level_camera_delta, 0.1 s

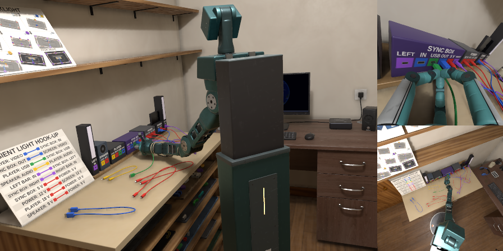R -340 554 1797, -50 12 86, 87 13 48, 0, tips 0 -7 150, 7 4 148, -7 4 149. Base. Camera 1426, -2 25 97, 100 9 0

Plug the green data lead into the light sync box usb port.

R487499503501499501508t500484504i485492489m515492489 B500500500
